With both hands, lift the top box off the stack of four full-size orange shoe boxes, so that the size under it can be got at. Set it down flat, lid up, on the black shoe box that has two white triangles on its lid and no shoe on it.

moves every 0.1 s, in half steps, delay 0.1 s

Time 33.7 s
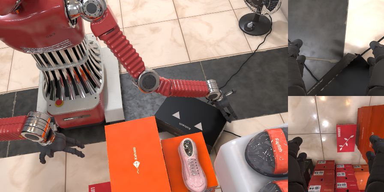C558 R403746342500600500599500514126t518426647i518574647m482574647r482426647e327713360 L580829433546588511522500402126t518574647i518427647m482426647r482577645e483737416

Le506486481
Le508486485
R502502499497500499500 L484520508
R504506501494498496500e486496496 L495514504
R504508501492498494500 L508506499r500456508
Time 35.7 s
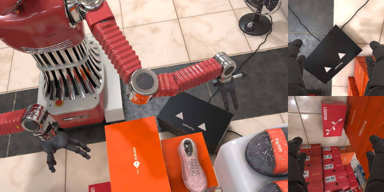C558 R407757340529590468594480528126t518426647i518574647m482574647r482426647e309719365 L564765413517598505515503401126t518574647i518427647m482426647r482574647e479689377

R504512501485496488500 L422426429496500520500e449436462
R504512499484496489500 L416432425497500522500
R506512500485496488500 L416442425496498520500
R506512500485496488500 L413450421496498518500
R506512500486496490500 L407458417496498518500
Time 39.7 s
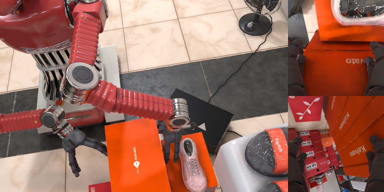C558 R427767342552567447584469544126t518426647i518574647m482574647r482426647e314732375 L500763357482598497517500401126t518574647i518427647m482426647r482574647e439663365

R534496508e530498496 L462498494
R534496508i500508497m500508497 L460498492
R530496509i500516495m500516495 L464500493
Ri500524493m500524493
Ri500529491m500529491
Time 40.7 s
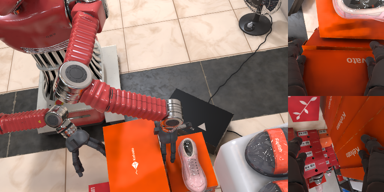C558 R429767342552567447584469544116t518426647i518559652m482559652r482426647e316732374 L497761357485599497519500402126t518574647i518427647m482426647r482575646e435662365

R532456513i500543478m500543478 L470470493
R532450513i500545476m500545476 L471468495
R532452513i500546474m500546474 L468470494
R532458515i500546472m500547473 L468476494
R535464516i500546471m500545473 L466482492
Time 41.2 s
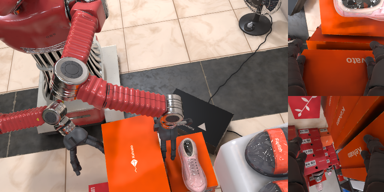C558 R428760341550568447585471543123t518426647i518565651m482565649r482426647e317729372 L498754357485599498519500402126t518574647i518427647m482425646r482574647e433657365

Ri500545470m500544472 Lm500501500r500499500
Ri500543471m500543472
R537482517i500542472m500543472
Ri500541472m500543472
R537478522i500540473 L464500499m500502501
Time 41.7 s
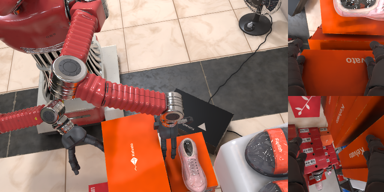C558 R428758341550568447585471544126t518426647i518568650m482569648r482426647e317729372 L498752357486599498519500402126t518574647i518427647m482425646r482573647e433657365

R537474536i500539474 L466494513e492486503
R538468553500496494500i500536475 L470486531m500503501
R541464566500494494500i500534477 L473480547497502509500r500501500
R542460575501494496500i500531478e542504505 L475476563497498509500r500501500
R542458581499492496500i500528480e546504504 L477474577497494509500m500504502
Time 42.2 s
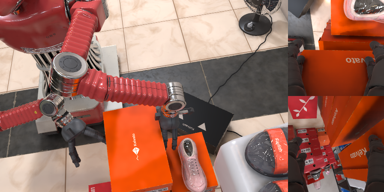C558 R429754351553568449583469546126t518426647i518573649m482574647r482426647e318730373 L500748368485599498519501402126t518574647i518427647m482424646r482573647e435653366

R543460585499490498500i500526481e548504505 L480474585496492508500
R542466583499488498500i500524482m500536474e551506506 L478478587498488507500m500505502
R543468580499486498500i500521484 L480480591498486507500r500502499
R545474578500484500500 L480482591496484508500
R546478575500482500500 L483484594496482506500m500506503e542482505
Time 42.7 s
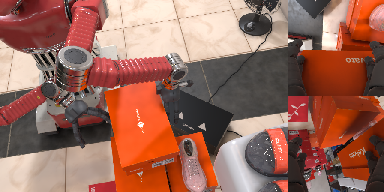C558 R433747369559567455578469555126t518426647i518572644m482571647r482426647e323731374 L501742393485599496530501405126t518574647i518427647m482424646r482573647e442648367

R545484573502478499500i500522490m500540474 L483490594496482506500r500503499e552488506
R547490571502476499500i500523490 L485496594496480506500m500507503e566496510
R550496568500476500500i500524490 L484502592496478506500e573502512
R552500569500476500500i500523491 L485508589496476506500r500503498
R554510567502474499500 L485516587496476506500m500507502r500503498
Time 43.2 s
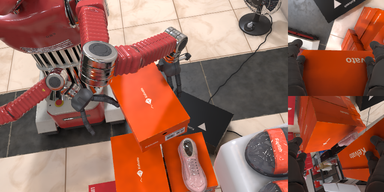C558 R440747383566567467566469569126t518426647i518574645m482573647r482426647e328731374 L503742420486599493547500412126t518574647i518427647m482425646r482573647e462648370

R557516565501472497500 L485524587496474506500
R561524564499472498500m500536475 L485532583495472504500m500507502
R563534563499472498500 L487542576495472504500
R565544563499474498500i500520489 L489552569495472504500
R562554560499476498500i500519489 L492560559495474504500m500507503
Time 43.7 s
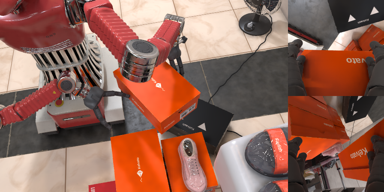C558 R452758393572568483549469582126t518426647i518577646m482577646r482426647e334731376 L505753445487599490566501425126t518574647i518427647m482425646r482574646e489660380

R561562558501478497500m500533476 L494570551495478504500
R557570557501482497500i500518489m500532477 L499578540494482502500r500502500
R550574557501486497500i500517490 L503584528494486502500m500507503r500502500
R545582554499490498500i500516491m500530478e542524543 L506590519494490502500
R540584550i500515491m500530479 L507592508m500508503
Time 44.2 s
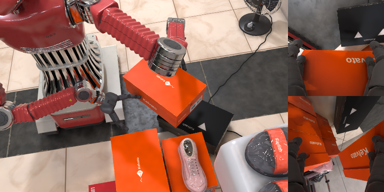C558 R462780401573568492538469587126t518426647i518578645m482578645r482426647e341735382 L509774459488599489575502433126t518574647i518427647m482425647r482574647e506676395

R533584544i500514492m500529479 L506594498
R532586538m500528480 L505596490
R530582532i500513493m500528481 L503590484
R527572529i500512493m500527482 L502582480e489566512
R523560526i500512494m500527483 L501572477m500508502e448602483
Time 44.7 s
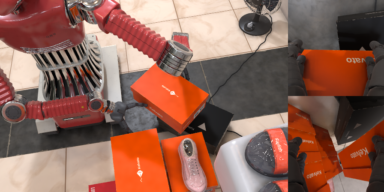C558 R467805404573568492537469587126t518426647i518577645m482577644r482426647e346741393 L513799462488599489575502434126t518574647i518427647m482426647r482574647e509691403

R520554523i500511494m500526483 L498564475e424616475
R520546521i500511495m500526484 L494558477r500503498e430598485
R522532522i500510495 L492546477e453566497
R520522523m500525485 L493536479e466544501
R518504523i500510496m500525485 L491520480e481522500
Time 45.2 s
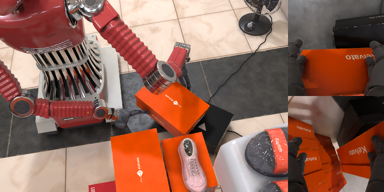C558 R468819403573568492537469587126t518426647i518576645m482576645r482426647e351743400 L514813461488599489575501434126t518574647i518427647m482427647r482576645e495714401

Ri500509496m500525485
R517488526 Lr500499501
Rm500525485
Ri500509496
R518488522m500526484 L489504480m500506503r500498501
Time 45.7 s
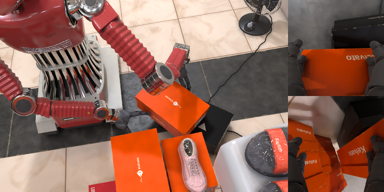C558 R468820403573567492538469587126t518426647i518575646m482574648r482426647e352743401 L515813461489599488575500434126t518574647i518427647m482427647r482576646e495715401

R518496523 L489512480r500497501e488510496
R516504524i500509495m500526483 L489520480m500505502e480520498
R516508524i500508495 L489522480r500496502e478522499
R516506522m500526482 L489522480e481520500
R516506524i500507496m500526482 L489522480m500504501r500495502e483518499
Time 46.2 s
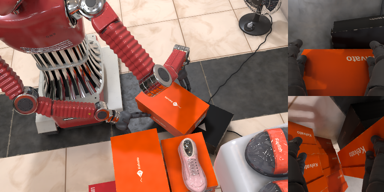C558 R468823403574567492537469587126t518426647i518576645m482574648r482426647e353743403 L515817461490599487575499434126t518574647i518427647m482427647r482577646e491720403

R516504524m500525481 L487518481e485514499
R516498524i500505498m500522483 L487512479m500503501r500494502e488506496
Rm500520484 Le492500494
Rm500519487 Lr500494503
R515492518i500508497m500519490 L487504481r500494503
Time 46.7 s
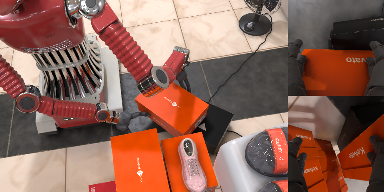C558 R469825404574567493537468587126t518426647i518572647m482574643r482426647e355743404 L515819461490599487575499434126t518574647i518427647m482427647r482576646e490722403

Ri500509497 Lm500503501r500493503
Rm500519493 Le466524492
Ri500510496 Le437548495
Ri500510496m500519493 L487502481497498505500r500493503e425558504
Rm500519493 Le423556511
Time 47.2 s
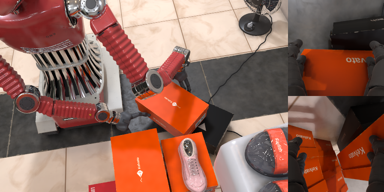C558 R468825404574567493537468587126t518426647i518573647m482574644r482426647e354743404 L515819460490599487575499434126t518574647i518427647m482426647r482575646e480730404

Ri500510496m500519492 L488504483r500493503e426554518
Le428552526
Rm500518490 Lm500503501r500492502e430548531
Ri500508496 Le432544537
Le438540542
